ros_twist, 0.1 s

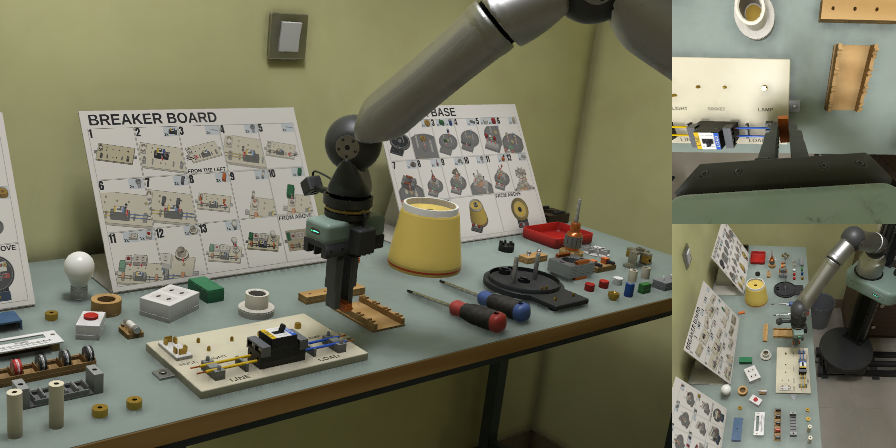R 644 -32 71, 0 0 -100, -69 -73 0, 13. Camera 601 1122 500, 5 -96 -27, -99 -7 9

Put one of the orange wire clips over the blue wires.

twist: {linear: {x: -0.001, y: 0.086, z: -0.024}, angular: {x: 0.00, y: 0.00, z: -0.29}}
gripper: {position: 0.003}
